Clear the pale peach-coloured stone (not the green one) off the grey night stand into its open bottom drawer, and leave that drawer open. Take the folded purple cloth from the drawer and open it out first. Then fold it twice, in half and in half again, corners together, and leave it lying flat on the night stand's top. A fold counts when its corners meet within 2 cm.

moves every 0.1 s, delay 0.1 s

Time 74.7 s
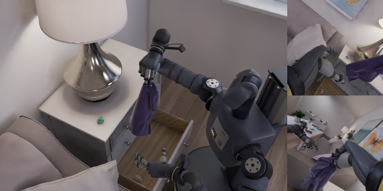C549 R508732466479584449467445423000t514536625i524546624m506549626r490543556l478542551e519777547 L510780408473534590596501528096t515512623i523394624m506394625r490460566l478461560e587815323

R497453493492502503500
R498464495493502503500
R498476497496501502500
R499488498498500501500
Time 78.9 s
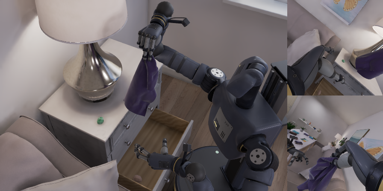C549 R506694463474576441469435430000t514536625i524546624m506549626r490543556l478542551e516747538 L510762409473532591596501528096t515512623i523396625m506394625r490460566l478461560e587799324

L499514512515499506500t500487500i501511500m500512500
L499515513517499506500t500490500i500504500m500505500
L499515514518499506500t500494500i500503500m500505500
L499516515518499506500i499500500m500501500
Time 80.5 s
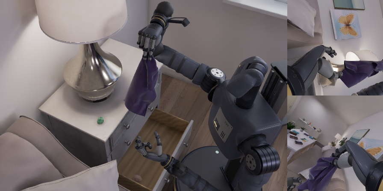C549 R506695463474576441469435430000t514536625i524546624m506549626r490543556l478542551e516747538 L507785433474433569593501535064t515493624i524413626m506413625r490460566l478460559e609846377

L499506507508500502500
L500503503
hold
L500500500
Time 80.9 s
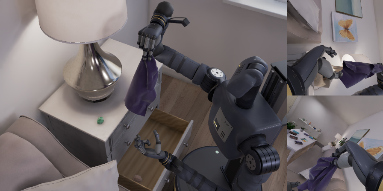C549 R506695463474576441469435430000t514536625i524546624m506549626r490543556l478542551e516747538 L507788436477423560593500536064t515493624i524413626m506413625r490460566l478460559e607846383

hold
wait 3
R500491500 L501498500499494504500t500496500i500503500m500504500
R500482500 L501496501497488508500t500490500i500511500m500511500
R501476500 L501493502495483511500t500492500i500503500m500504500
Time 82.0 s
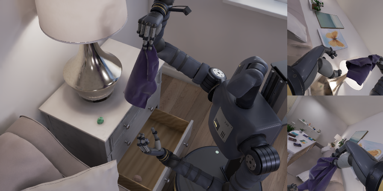C549 R506680463474576441469436430000t514536625i524546624m506549626r490543556l478542551e517736532 L507784437472424559569527567049t515485624i524421626m506422625r490460566l478460559e606847395

R501476500 L502491502492475515500t500493499i500504499m500504499e475494496
R501481500 L501492502492475515500t499504501i501498500m500498501r500500501e473493492
R500486499 L501491502492476515500e471492489
L501491503491476515500e471490487
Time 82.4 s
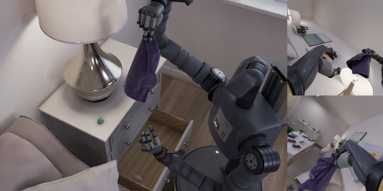C549 R506670463474576441469436430000t514536625i524546624m506549626r490543556l478542551e519727528 L508780438467424556531547583040t515480624i524425625m506425625r490460566l479460559e595844393

R500498500 L501491503490475514500t500502500e472489486
L502491502490475514500e477489490
L502491502490475514500e479489490
L502491503490476514500e482490491
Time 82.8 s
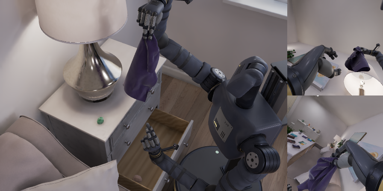C549 R506669463474576441469435430000t514536625i524546624m506549626r490543556l478542551e520725527 L508776439463424554487561578044t515483625i524424625m506424625r490460566l479461559e584840388

L501491502490476514500e486493495
L501491502489475513500e490494495
L502491502489475513500
L502491502489476513500
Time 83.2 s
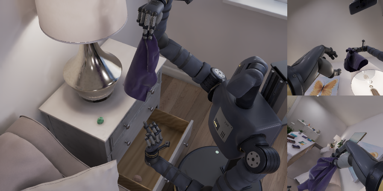C549 R506669463474576441469435430000t514536625i524546624m506549626r490543556l478542551e520725527 L509772440458425551448566555044t515483625i524424625m506424625r490460566l479461559e577836385

L501491502488476513500
L502491502488476512500
L502491502488476512500
L502491502487476512500
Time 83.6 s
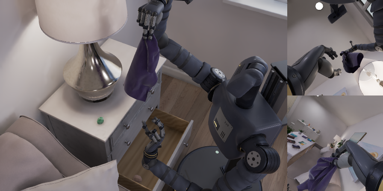C549 R506669463474576441469435430000t514536625i524546624m506549626r490543556l478542551e520725527 L509769441454425548422559518044t515483625i524424625m506424625r490460566l479461559e575834381

L502491503487476512500
L502491502487476512500
L502491502486476511500
L502491502486476511500
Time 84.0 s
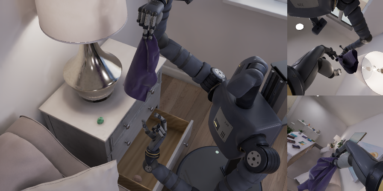C549 R506669463474576441469435430000t514536625i524546624m506549626r490543556l478542551e520725527 L510765442451426545413543476044t515483625i524424625m506424625r490460566l479461559e575833374

L502491502486476511500
L502492502485476511500
L502492502485476510500
L502491502485477510500
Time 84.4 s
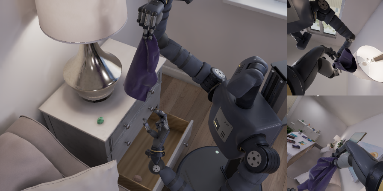C549 R506669463474576441469435430000t514536625i524546624m506549626r490543556l478542551e520725527 L510761443447427542425519437044t515483625i524424625m506424625r490460566l479461559e577831366

L502491502485477510500
L502491502485477509500
L502491503484477509500
L502492503483477509500
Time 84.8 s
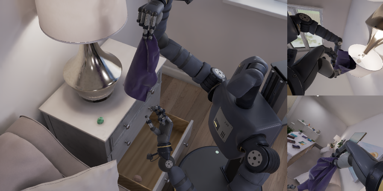C549 R506669463474576441469435430000t514536625i524546624m506549626r490543556l478542551e520725527 L511757444443428539451492413044t515483625i524424625m506424625r490460566l479461559e577826355

L501492503484477509500
L502491503485478508500
L502491502486480507500e478421463
L500494499489484505500e485439478
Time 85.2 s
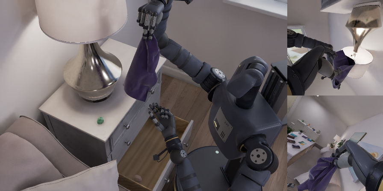C549 R506669462474576441469435430000t514536625i524546624m506549626r490543556l478542551e520725527 L512753445440428535486466407044t515483625i524424625m506424625r490460566l479461559e571805338

L499497499492489503500
L500499500496494502500
hold
hold
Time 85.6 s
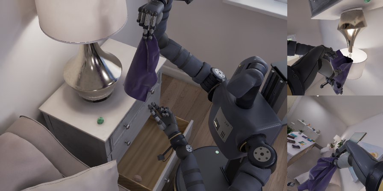C549 R506669463474576441469435430000t514536625i524546624m506549626r490543556l478542551e520725527 L512752445439428534502456410044t515483625i524424625m506424625r490460566l479461559e566786332

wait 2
L493492504t500494500i500505500m500505500
L487485508
L483482511i500505500m500505500
L483482511t500495500i500505500m500505500
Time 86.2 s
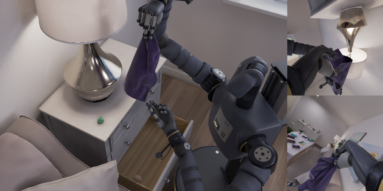C549 R506669462474576441469435430000t514536625i524546624m506549626r490543556l478542551e520725527 L509748447439428534501457410036t515479625i524427625m506428625r490460566l479461559e563783334

L485484509t500496500i500504500m500505500
L488487507t500496500i500505500m500505500
L494492504t500495500i500505500m501505500
Lt500495500i500505500m501505500
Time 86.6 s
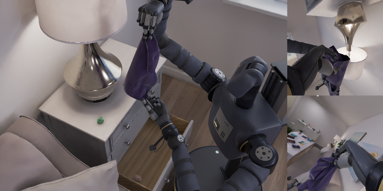C549 R506669463474576441469435430000t514536625i524546624m506549626r490543556l478542551e520725527 L502741451439428534501457410026t515474625i524433625m506434625r490460566l479461559e557777339

L500500500t500495500i500505500m500505500
Lt500495500i500505500m500505500
Lt500495500i500505500m500506500
Lt500495500i500505500m500506500
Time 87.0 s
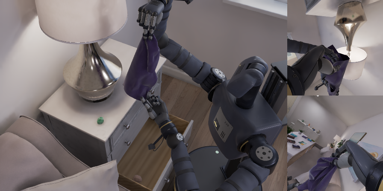C549 R506669463474576441469435430000t514536625i524546624m506549626r490543556l478542551e520725527 L502741451439428534501457410013t515468625i524439625m506440626r490460566l479461559e556776339

Lt500495500i500505500m500506500
Lt500495500i500505500m500506500
Lt500495500i500505500m500506500
Lt500494500i499506500m500506500
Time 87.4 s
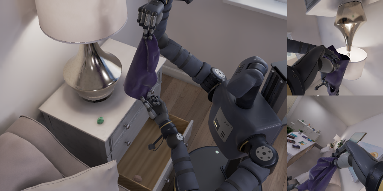C549 R506669463474576441469435430000t514536625i524546624m506549626r490543556l478542551e520725527 L502741451439428534501457410000t515462625i524445626m507447626r490460566l479461559e556776339

Lt500493499i499506499
hold
Lt500489496i499505498m499507496r500500499
Lt502476490i497511495m498513492r500500497l500500498
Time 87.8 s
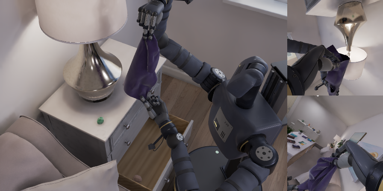C549 R506669463474576441469435430000t514536625i524546624m506549626r490543556l478542551e520725527 L502741451439428534501457410000t515460626i524450626m507450627r490460566l479461559e556776339

Lt504465483i495516493m497518489
Lt504464481i494516492m497518488r500500497l500500497
Lr500500497
Li495517492r500500497l501499498
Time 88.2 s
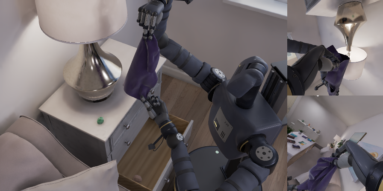C549 R506669463474576441469435430000t514536625i524546624m506549626r490543556l478542551e520725527 L502741451439428534501457410000t515459625i524450625m506452626r490460563l479460556e556776339

Lm497517489r500500497l501499498
Li494516492r500500497l500499498
Ll500500498
Lt504464481i494516492r500499497l500500498
Li494517492l500499498
hold
Lr499499499l500499499
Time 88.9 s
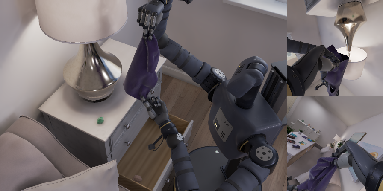C549 R506669463474576441469435430000t514536625i524546624m506549626r490543556l478542551e520725527 L502741451439428534501457410000t515458625i524450625m507452626r490459557l478459552e556776339

hold
Lr500498499
hold
hold
hold
Lr499500500
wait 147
R501501502500501500500 L500500500500502499500
R502502505 L500501501500503499500
R503503509501502499500 L500501502500506498500
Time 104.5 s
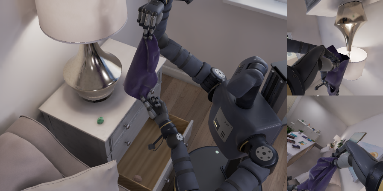C549 R506670463473576441468435431000t514536625i524546624m506549626r490543556l478542551e520725527 L502741451439429534500457410000t515458625i524450625m507452626r490457556l478458551e557776339

R503505513501503498500 L500502504501509497500
R505507517501503498500 L499503505501512496500
R506509521502504498500 L499504507501515495500
R507511527503505498500 L499504508502518493500
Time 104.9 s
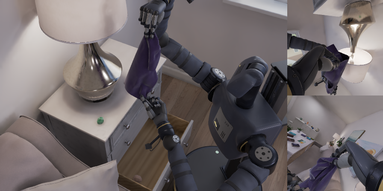C549 R508672468473578443465437431000t514536625i524546624m506549626r490543556l478542551e521727531 L502742453441431542486458410000t515458625i524450625m507452626r490457556l478458551e557781340

R509513530503506497500 L499505508502520491500
R510516532503507496500 L499505510501522489500
R510519534503507497500e514511531 L499506510501523487500
R510521535503507497500e518512535 L499506511501523486500
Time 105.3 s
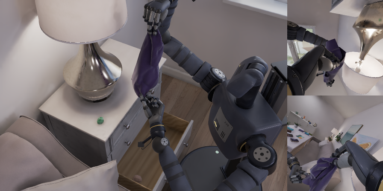C549 R511678481471581449455442432000t514536625i524546624m506549626r490543556l478542551e524730540 L501744457447438557455464419000t515458625i524450626m506452626r490457556l478458551e555789345

R510521535503507496500e518512531 L499505512500523485500
R509522533504507496500e520513530 L499505511500523484500
R509523532504507496500e521515529 L498506511499522483500
R509524532503507496500 L498505511498520482500
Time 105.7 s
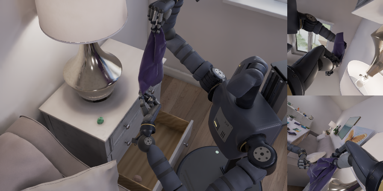C549 R515688497470585456445447435000t513536625i524546624m506549626r490543556l478542551e532736555 L501747463457449574422479441000t515458625i524450626m506453625r490457556l478458551e550788353

R509524532503507496500 L499505512498520481500
R508524531504508496500 L499506512497519480500
R507524530504508496500 L498505511496518480500
R508525530503507497500 L498505511495517479500
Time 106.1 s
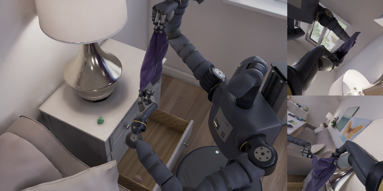C549 R519699511471588464435454440000t513536625i524546624m506549626r490543556l478542551e540744565 L501751469469463588405503468000t516458625i524450626m506453625r490457556l478458551e544785362

R508527529503507497500 L498505512494516479500
R507528528504507496500 L498505513494515478500
R506528527504507496500 L498505512493514478500
R506529526503507496500 L498506512492513477500e494489519
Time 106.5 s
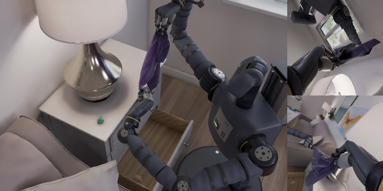C549 R523711525472591471426460445000t513536625i524546624m506549626r490543556l478542551e551753573 L500753474483479596406533491000t516458625i524450626m506454625r490457556l478458551e540781373

R506530525503508496500 L499505513491512477500e494482516
R505531524504508496500 L499505513490511477500e495480514
R504531523504507497500 L498505512490510477500
R504531522503507497500 L497505512489509477500
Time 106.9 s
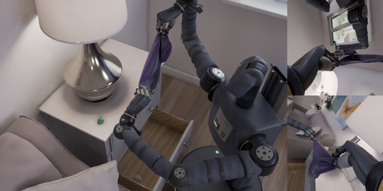C549 R525725536474594479418467453000t513536625i524546624m506549626r490543556l478542551e568762581 L500757480498496600423563501000t516458625i525450626m506454625r490457556l478458551e537774380

R504532521503507496500 L498505513487508477500
R503533520503507496500 L498504512487507477500
R502533518503508497500 L498505512486506478500
R502531516503507497500 L498505512486505479500
